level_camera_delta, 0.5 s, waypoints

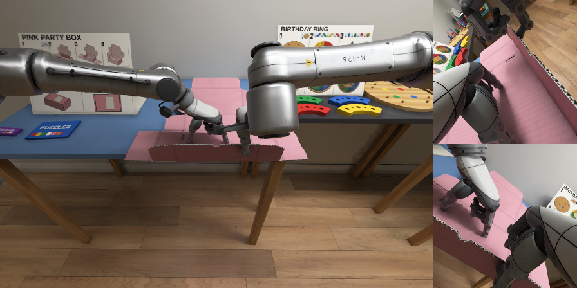R 72 338 398, 0 98 19, -1 -19 98, 7, tips 14 18 123, 21 36 82, 7 47 81, -11 43 71. L -24 392 459, 1 100 1, -100 1 -9, 73, tips 9 11 132, 16 -109 135, 7 -47 81, -11 -43 72. Base. Head 0 41. Camera 1207, 0 66 75, 100 0 0

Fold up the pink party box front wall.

R500501526500500500493t501504499i500500500m500500500r500500500 L498509499499500500485t501495501i501511502m500500501r500500500 B500500500
